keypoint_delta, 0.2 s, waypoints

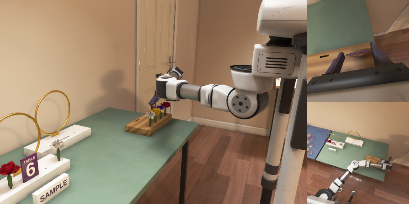R 13 409 1465, -55 80 25, 42 0 91, 78. Base. Camera 1342, 1 27 96, 100 -2 0

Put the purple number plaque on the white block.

R497505501500500500500500500 B500500500
